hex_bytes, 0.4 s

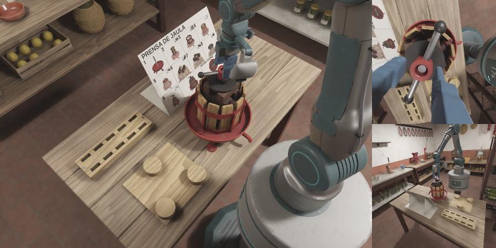R 132 697 666, 0 100 0, 32 0 -95, 52. Base. Camera 1029, 0 83 55, 100 1 0

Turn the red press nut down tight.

80D7E18C18008008006D3800800800
